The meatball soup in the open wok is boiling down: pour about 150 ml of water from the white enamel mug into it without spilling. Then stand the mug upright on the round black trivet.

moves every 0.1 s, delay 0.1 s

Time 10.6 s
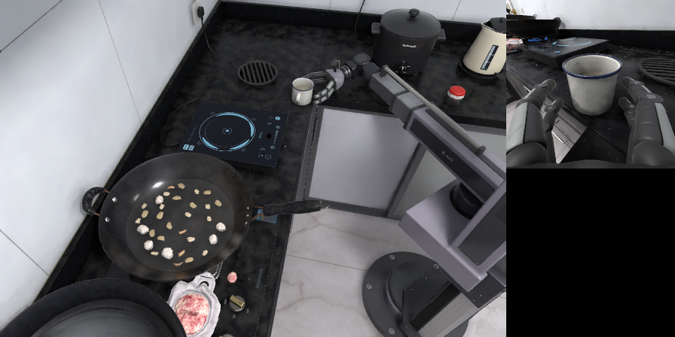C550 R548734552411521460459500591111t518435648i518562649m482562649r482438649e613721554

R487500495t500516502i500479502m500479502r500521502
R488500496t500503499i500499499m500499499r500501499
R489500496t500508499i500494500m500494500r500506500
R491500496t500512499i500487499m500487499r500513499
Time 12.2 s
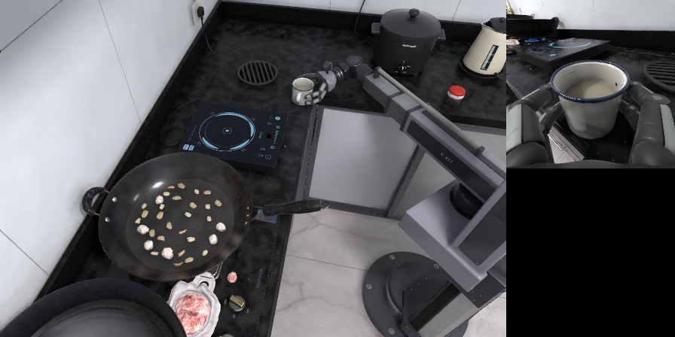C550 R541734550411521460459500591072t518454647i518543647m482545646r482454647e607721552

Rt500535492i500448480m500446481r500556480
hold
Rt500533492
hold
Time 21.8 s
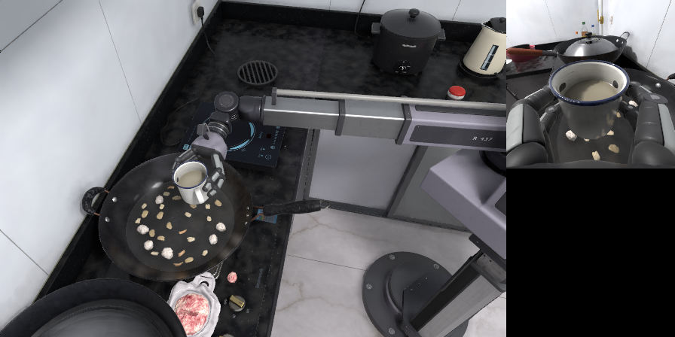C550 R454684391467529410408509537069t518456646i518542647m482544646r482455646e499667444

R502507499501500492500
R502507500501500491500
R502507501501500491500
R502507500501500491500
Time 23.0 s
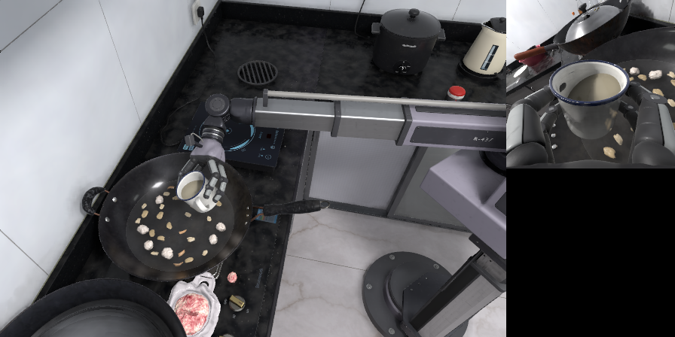C550 R456693391481543412417541538069t518456646i518542647m482544646r482455646e493667442

R501503501501500495500
R501502501501500496500
R501502500500500497500
R501501500500500498500
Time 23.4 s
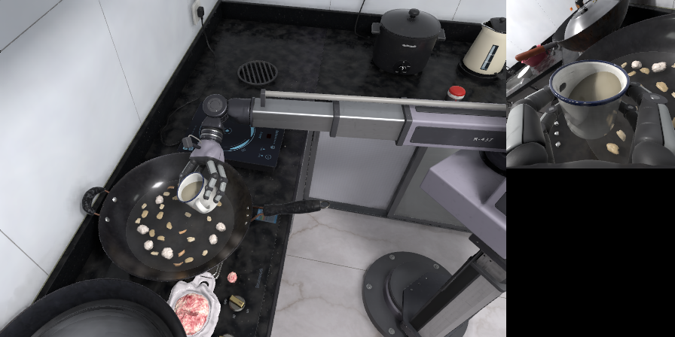C550 R457694391483545412420546538069t518456646i518542647m482544646r482455646e492667442

hold
hold
R500500500500500499500
hold
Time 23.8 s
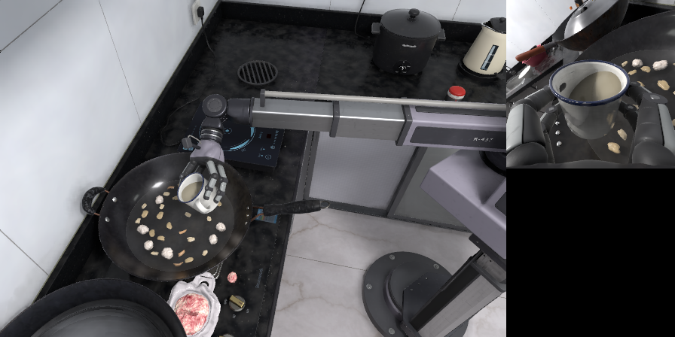C550 R457694391484545412421547538069t518456646i518542647m482544646r482455646e492667442

R500501500500500499500
R500501500500500498500
hold
R500501500500500498500
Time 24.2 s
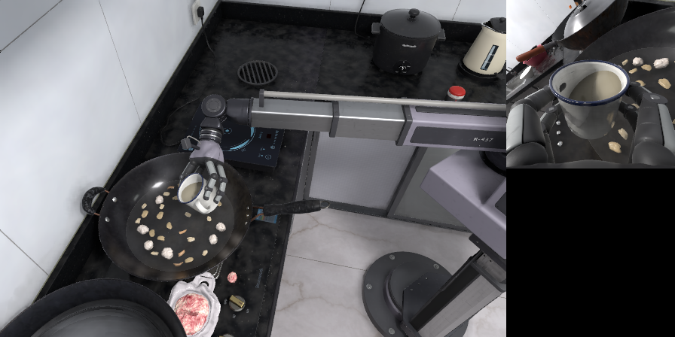C550 R457695391485545412422549538069t518456646i518542647m482544646r482455646e491667442

R500501500500500497500
R500501500500500497500
R501502500500500497500
R501502501501499497500
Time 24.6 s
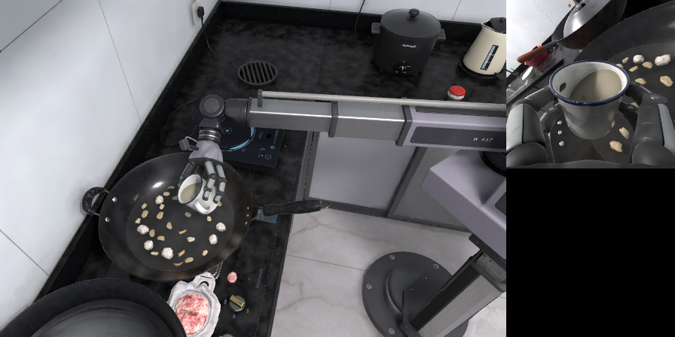C550 R457695391487546412424552539069t518456646i518542647m482544646r482455646e490667442

R501502501500499496500
R500501500500500496500
R500501500500500497500
R500501500500500497500
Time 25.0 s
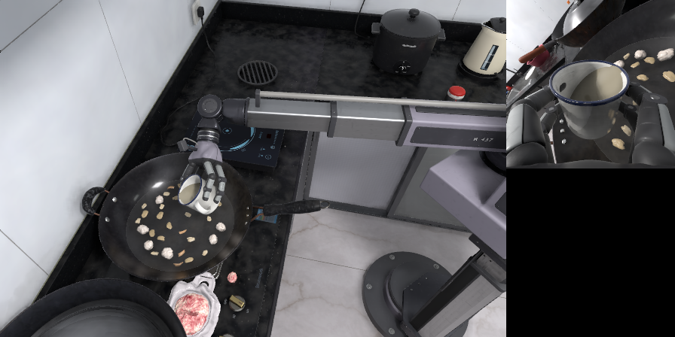C550 R457696391490547412426555538069t518456646i518542647m482544646r482455646e488667442

R500501501500500497500
R500501500501500497500
R500502500501500497500
R500501500500500497500
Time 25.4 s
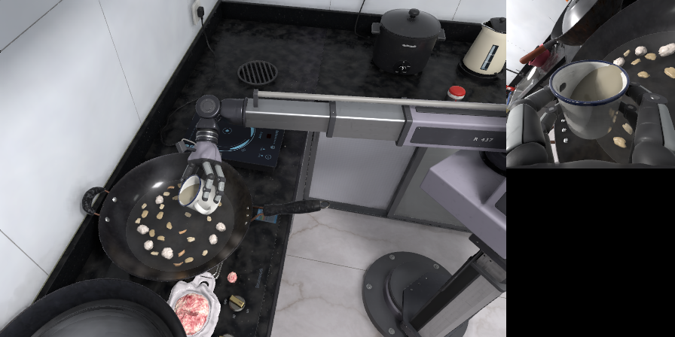C550 R457697391492548413429558539069t518456646i518542647m482544646r482455646e487667442

R500501500500500497500
R500501500500500496500
R500501500500500496500
R500501500500500497500
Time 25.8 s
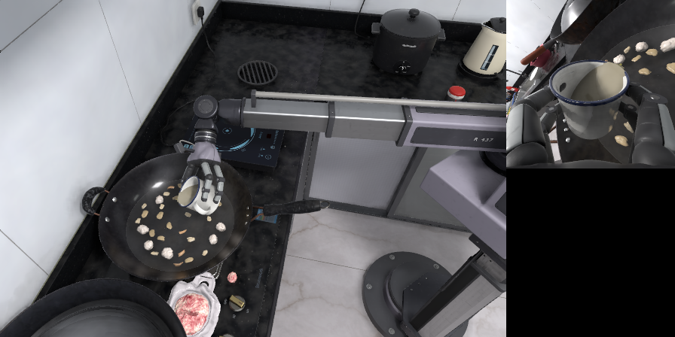C550 R457697391495549413432562539069t518456646i518542647m482544646r482456646e485667442

R500501500501500497500
R500501500501500497500
R500501501500500497500
R500501501500500497500
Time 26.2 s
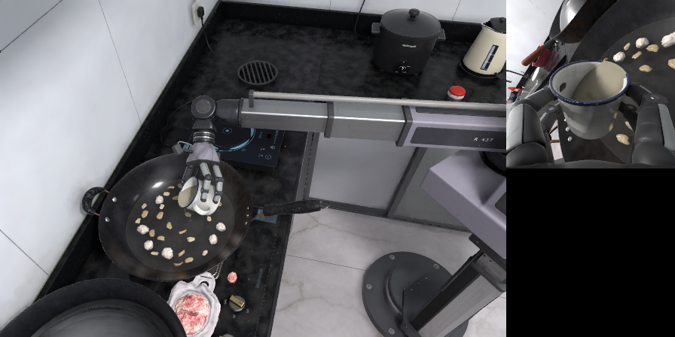C550 R457697391497550413435564540069t518456646i518542647m482544646r482456646e484667442

R500501501500500496500
R500501500500500496500
R500501500500500497500
R500501500500500497500
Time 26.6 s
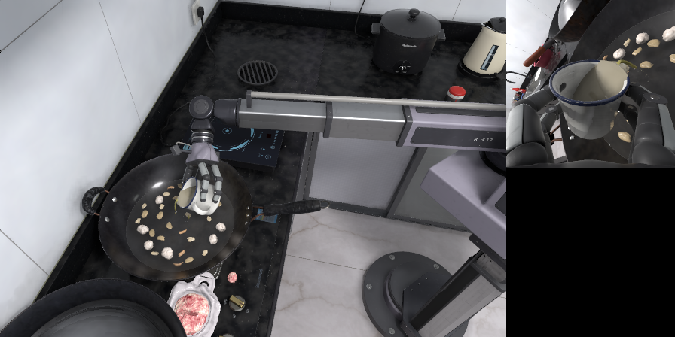C550 R457698391499550414438568540069t518456646i518542647m482544646r482456646e483667442

R500501500500500497500
R500501500500500497500
R500500500500500497500
R500500500500500497500
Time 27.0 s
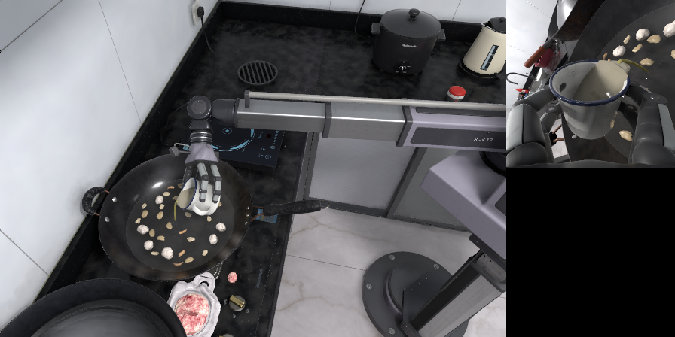C550 R457698391501551414441570540069t518456646i518542647m482544646r482456646e481667442

R500500500500500496500
R500501500501500496500
R499501500501500497500
R500500500500500497500
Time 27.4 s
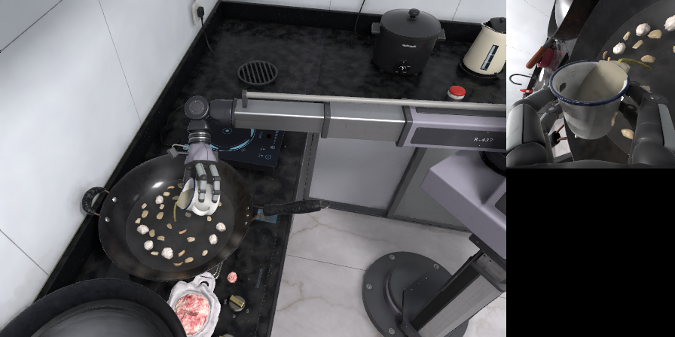C550 R457698391504551414445573541069t518456646i518542647m482544646r482456646e479667441

R500500500500500497500
R500500500500500497500
R499500500500500497500
R500500500500500497500
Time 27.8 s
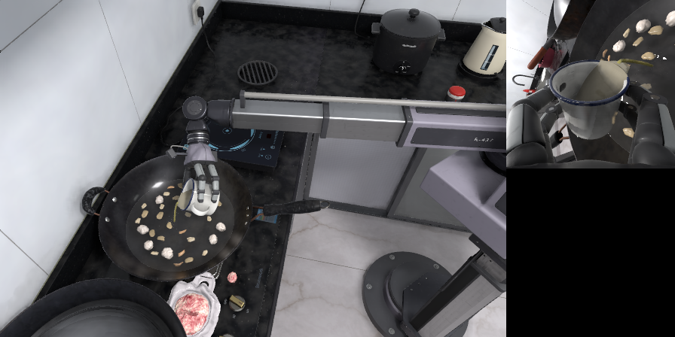C550 R457698391506551414448575541069t518456646i518542647m482544646r482456646e478667441

R500501500501500496500
R500501500501500496500
R499500500500500497500
R499500501500500497500
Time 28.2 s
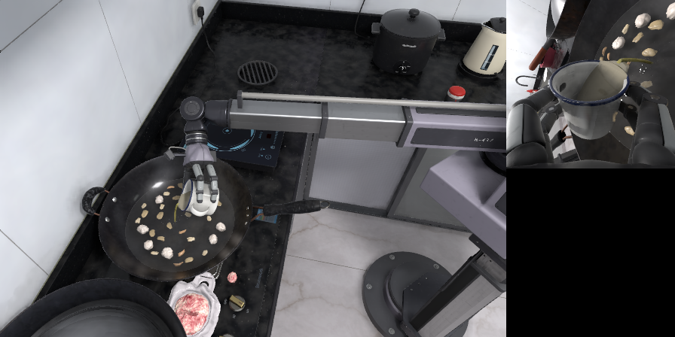C550 R457699391509552415452577542069t518456646i518542647m482544646r482456646e476667441

R499500501500500497500
R499500500500500497500
R500500500500499497500
R499500500500500497500
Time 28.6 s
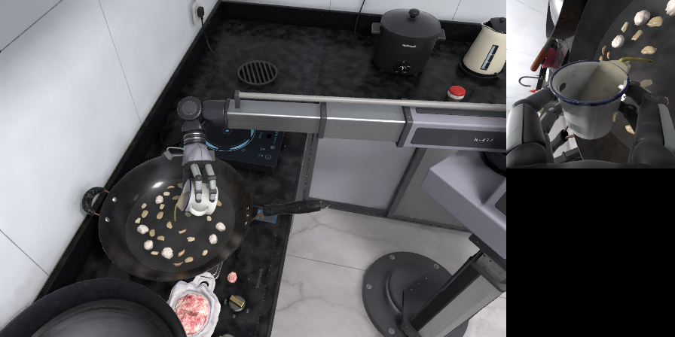C550 R456698391511552415455579542069t518456646i518542647m482544646r482456646e474667441

R499500500500500497500
R500500500500500497500
R500500500500500498500
R500500500500500498500
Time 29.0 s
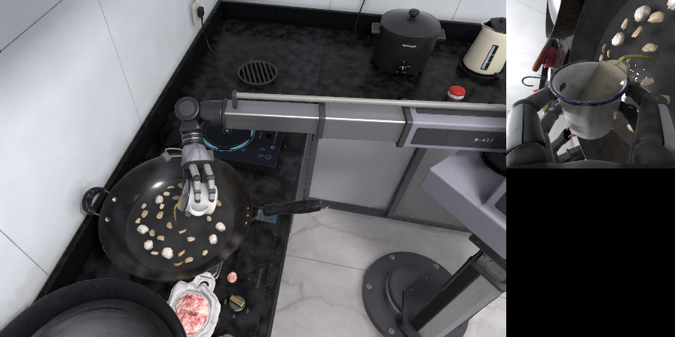C550 R456698391513551415458580542069t518456646i518542647m482544646r482456646e473667441

hold
R500500500500500499500
R500500500500500499500
hold
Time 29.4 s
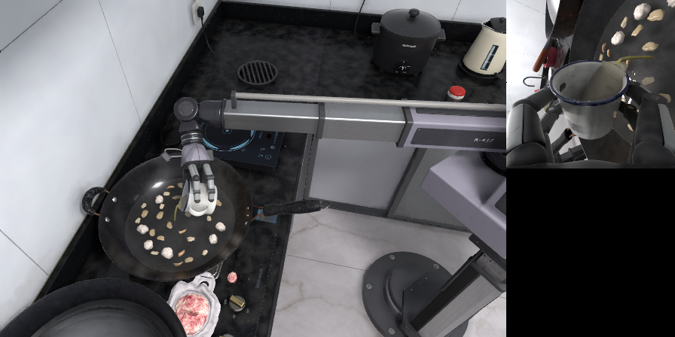C550 R456698391514551415460581543069t518456646i518542647m482544646r482456646e472667441

hold
hold
hold
hold
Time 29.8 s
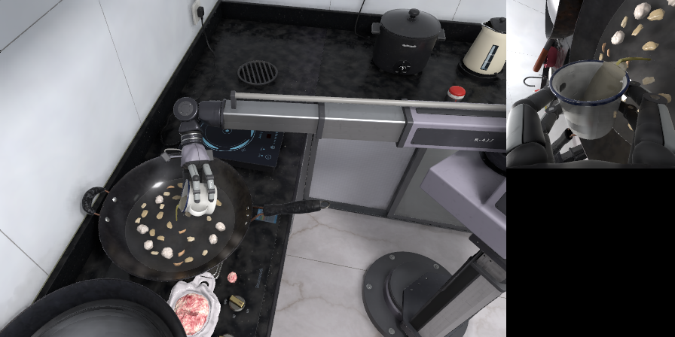C550 R456698391514551415460581543069t518456646i518542647m482544646r482455646e472667441

hold
hold
hold
hold
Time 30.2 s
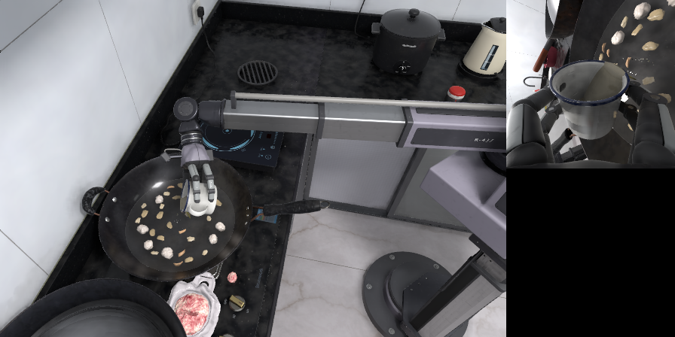C550 R456698391514551415460581543069t518456646i518542647m482544646r482455646e472667441

hold
hold
hold
hold
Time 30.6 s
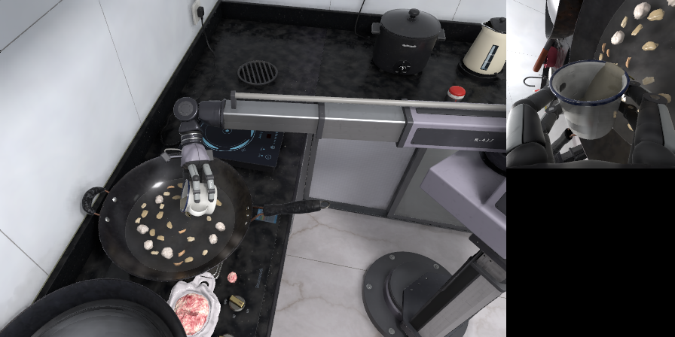C550 R456698391514551415460581543069t518456646i518542647m482544646r482455646e472667441

hold
hold
hold
hold
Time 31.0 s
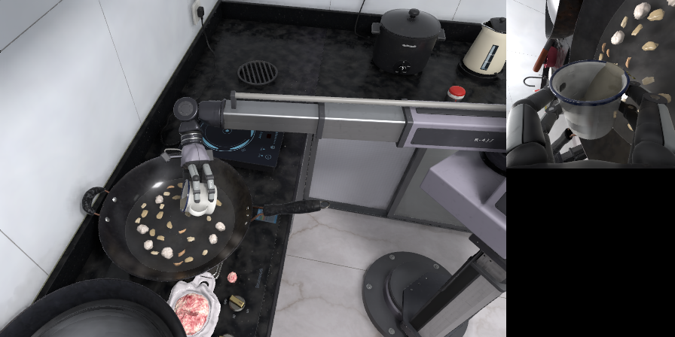C550 R456698391514551415460581543069t518456646i518542647m482544646r482455646e472667441

hold
hold
hold
hold
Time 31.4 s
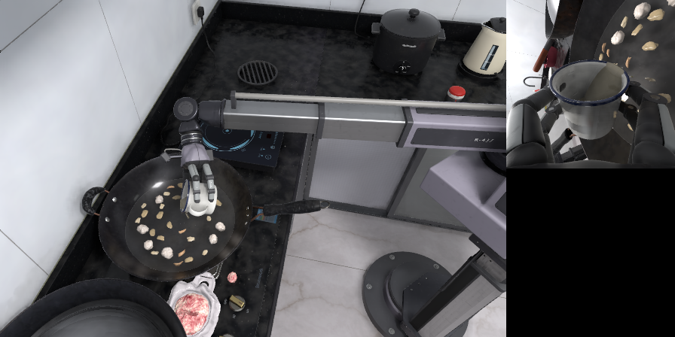C550 R456698391514551415460581543069t518456646i518542647m482544646r482455646e472667441

hold
hold
hold
hold
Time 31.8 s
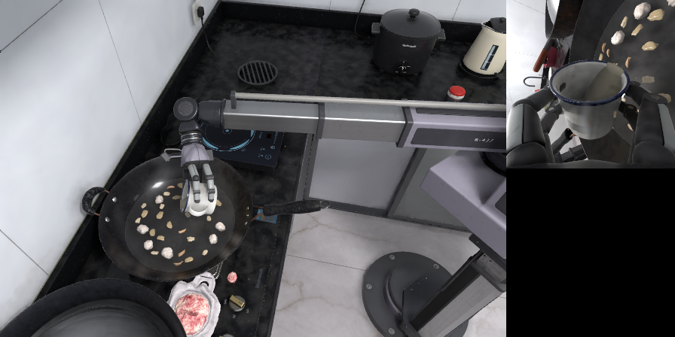C550 R456698391514551415460581543069t518456646i518542647m482544646r482455646e472667441

hold
hold
hold
hold
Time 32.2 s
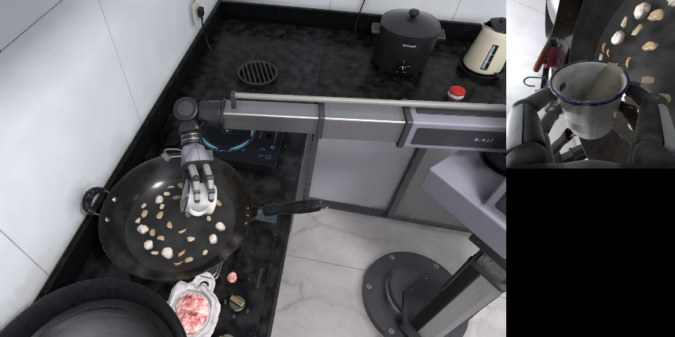C550 R456698391514551415460581543069t518456646i518542647m482544646r482455646e472667441

hold
hold
hold
hold
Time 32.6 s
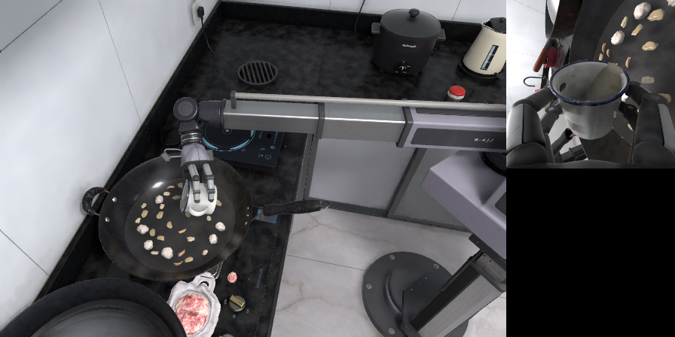C550 R456698391514551415460581543069t518456646i518542647m482544646r482455646e472667441

hold
hold
hold
R499500500500500499500
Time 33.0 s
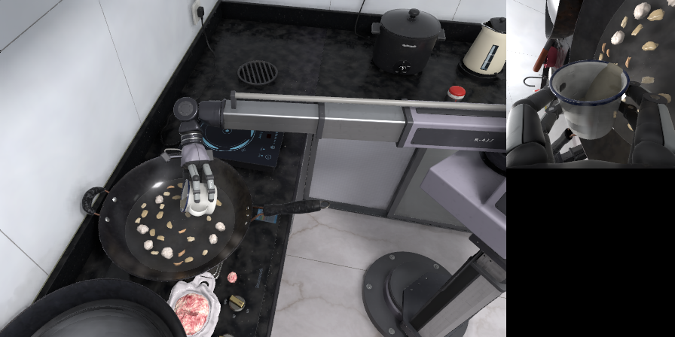C550 R456698391514551415460581543069t518456646i518542647m482544646r482455646e472667441

R499499501500500498500
R499499501500500497500
R500500500500500497500
R500500500
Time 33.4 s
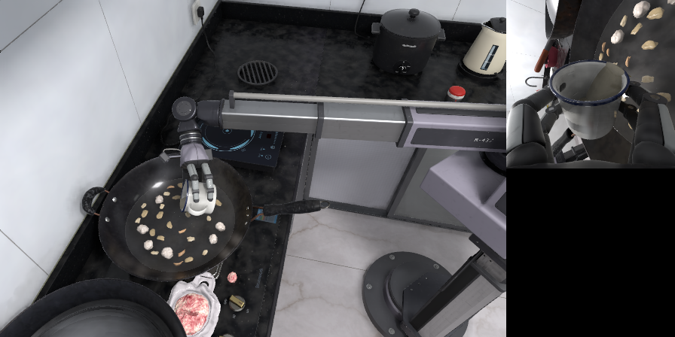C550 R456698391516551416463582543069t518456646i518542647m482544646r482455646e471667441

R500500500500500499500
R500500500500500499500
R500500500
hold
